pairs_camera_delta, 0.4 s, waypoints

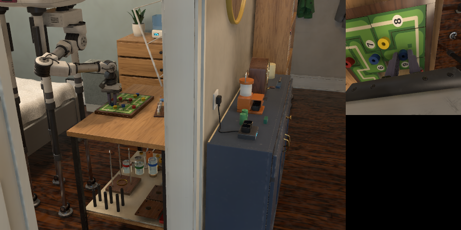R -354 -69 2281, 2 92 38, -97 -8 24, 21. Base. Camera 820, -1 -92 -38

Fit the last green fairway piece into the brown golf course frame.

position x=-2 y=+1 z=+1 rotation rx=-0.1 ry=+0.0 rz=+0.0 grip=+21 | base forward=+0 left=+0 turn_left=+0.0
